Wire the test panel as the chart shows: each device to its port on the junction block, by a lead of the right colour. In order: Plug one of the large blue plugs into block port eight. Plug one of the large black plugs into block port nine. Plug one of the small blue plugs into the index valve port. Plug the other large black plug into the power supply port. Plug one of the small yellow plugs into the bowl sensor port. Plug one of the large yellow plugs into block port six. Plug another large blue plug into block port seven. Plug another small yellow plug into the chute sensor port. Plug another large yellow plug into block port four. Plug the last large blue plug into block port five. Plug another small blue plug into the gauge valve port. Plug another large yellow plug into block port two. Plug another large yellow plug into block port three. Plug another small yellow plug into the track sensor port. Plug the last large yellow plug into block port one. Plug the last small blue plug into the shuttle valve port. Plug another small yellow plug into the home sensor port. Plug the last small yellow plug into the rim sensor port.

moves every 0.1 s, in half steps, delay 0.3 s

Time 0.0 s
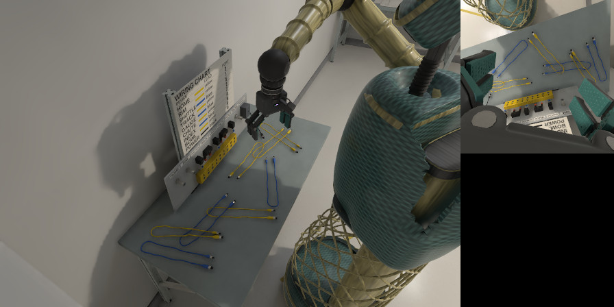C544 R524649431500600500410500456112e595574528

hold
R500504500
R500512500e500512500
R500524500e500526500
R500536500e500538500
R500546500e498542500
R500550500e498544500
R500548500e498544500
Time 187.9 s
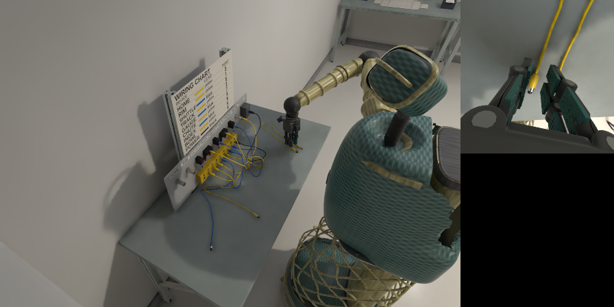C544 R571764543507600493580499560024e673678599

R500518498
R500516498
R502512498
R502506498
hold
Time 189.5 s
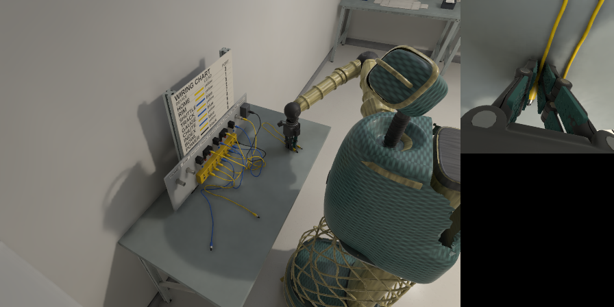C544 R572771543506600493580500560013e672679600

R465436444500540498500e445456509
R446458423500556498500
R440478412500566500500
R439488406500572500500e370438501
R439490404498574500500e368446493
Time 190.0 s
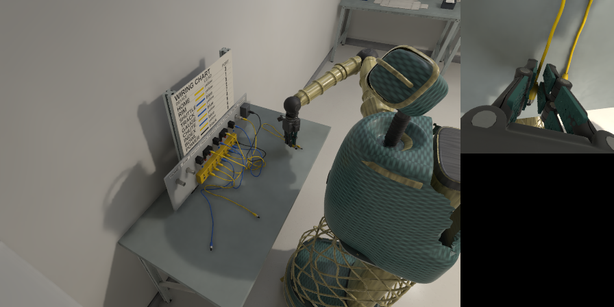C544 R568758537504600492588500547013e667674600

R437490404498572500500e364448484
R437490404498572502500e362450474
R437488404498572502500e363454464
R437488404498572500500e363456455
R433486407498574500500e365460447
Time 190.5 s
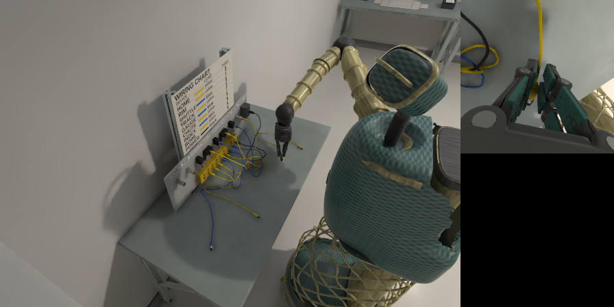C544 R552754513499600492599499485013e632657599

R430480412500574500500e372460441
R425472417500572502500e383460435
R420464422498572502500e397458430
R410450436498570502500e417454430
R405436449500568500500e434452433
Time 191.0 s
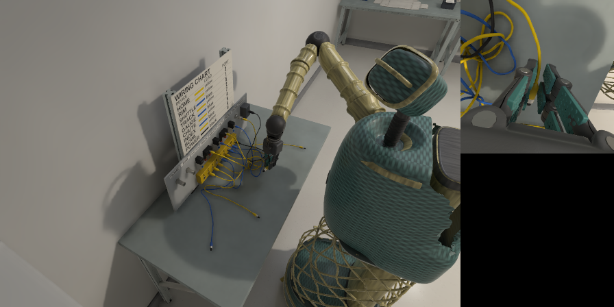C544 R535751488494600494568500426013e595644586

R401428464500562500500e452452440
R397424475500558502500e460454443
R392438478500560502500e456462441
R388460477500562502500e444472433
R396514479500556502500e433498436
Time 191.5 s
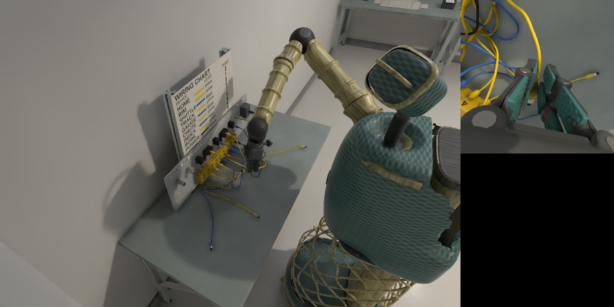C544 R511736472491600500511501401013e574632568

R413568484500548502500e426524445
R439606489500534502500e429544459
R458616496500522502500e439554471
R467604506500510502500e456554484
R467580517e471548496
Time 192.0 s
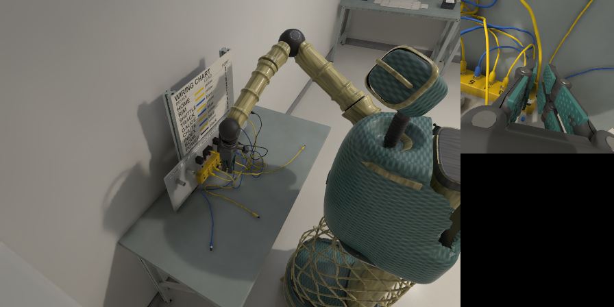C544 R484734467492600504459501409013e557629551

R464548523e482536501
R464524523e491524504
R476508515500500502500
R493504505
hold
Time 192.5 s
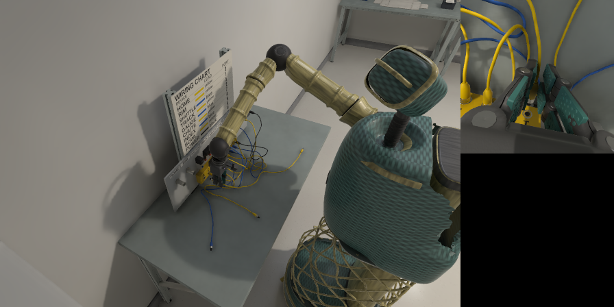C544 R473757469493600505450501413013e546642547

hold
R493496497
R487494494500502498500
hold
hold
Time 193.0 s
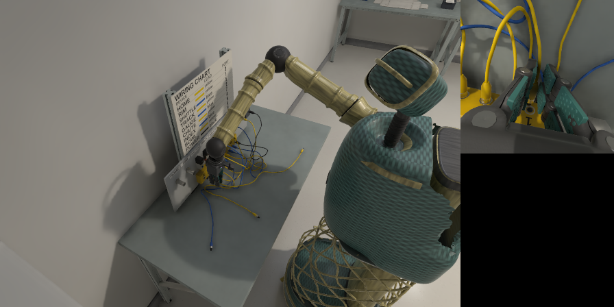C544 R470758471492600505450500413013e545643547

R500498500
R500498500
hold
R496500501
R493500503
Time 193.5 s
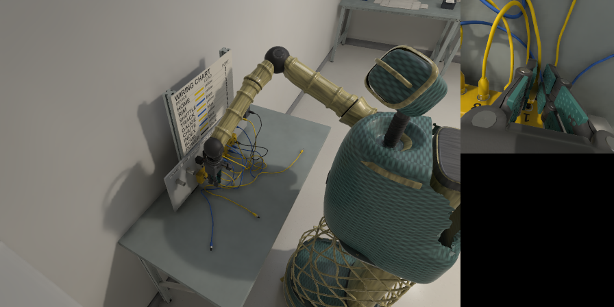C544 R468757470493600505449501414013e545643546

R491502504
R493504503
R493502503
R491500506
R489500506
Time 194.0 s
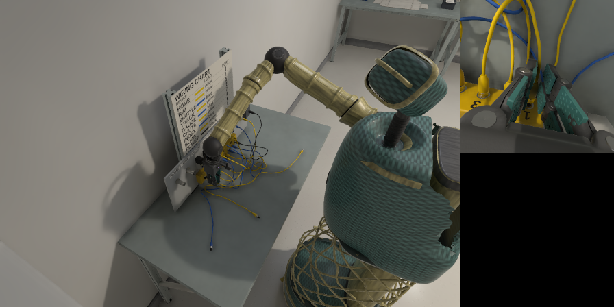C544 R466758471493600505449501414013e544644546

R487500507
R485500509
R483500509
hold
hold
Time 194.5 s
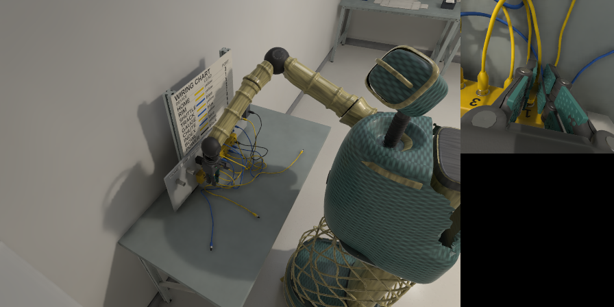C544 R465758471493600505449501414013e544644545

R496500503e501504506
R500500500e503502506
hold
R500500500
hold
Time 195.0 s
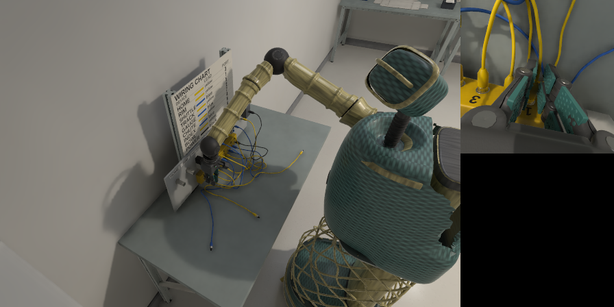C544 R464758472493600505450501414013e544645546

hold
R502500500
R504500497
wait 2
R500498500500500500500
hold
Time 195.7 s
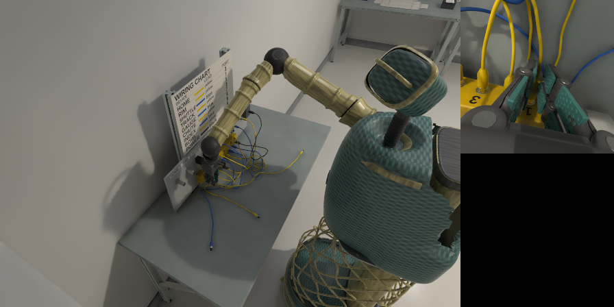C544 R464758472492600505450501414013e544645546

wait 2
R502500500500500500514
hold
R504500497
R502498498500502500500
hold
